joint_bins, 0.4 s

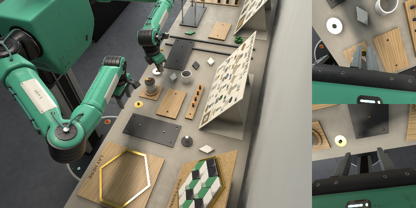R joints 79 31 -100 130 -107 84 -79, 369 -77 133, 0 0 -100, 0 -100 0, 59. L joints 68 41 -86 126 62 -100 139, 445 161 131, 12 17 -98, 82 -57 0, 11. Torso joints 774. Base. Camera 847 -676 975, -31 57 -77, 92 37 -10

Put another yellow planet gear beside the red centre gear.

128 127 128 126 129 128 127 138 128 129 128 126 128 129 126 0 128 103 93 128
